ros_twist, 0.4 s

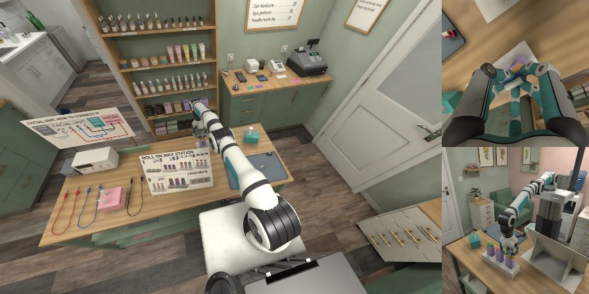R 769 127 172, -13 -1 -99, 99 5 -13, 17, tips 0 -18 143, 26 -8 147, 9 13 143, -9 13 143, -25 -8 147. Base. Head -14 53. Camera 17 170 1002, 58 -15 -80, -25 -97 0

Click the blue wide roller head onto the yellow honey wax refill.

twist: {linear: {x: 0.000, y: -0.001, z: -0.005}, angular: {x: 0.00, y: 0.00, z: 0.00}}
gripper: {position: 0.002}
thumb: {thumb_x: 0.000, thumb_y: 0.000, thumb_z: 0.000}
index: {index_x: -0.001, index_y: -0.001, index_z: -0.003}
middle: {middle_x: 0.002, middle_y: -0.002, middle_z: 0.003}
ring: {ring_x: 0.000, ring_y: 0.000, ring_z: 0.000}
little: {little_x: 0.000, little_y: 0.000, little_z: 0.000}
cmd_vel: {linear: {x: 0.000, y: 0.000}, angular: {z: 0.000}}
head: {pan: 0.00, tilt: 0.00}
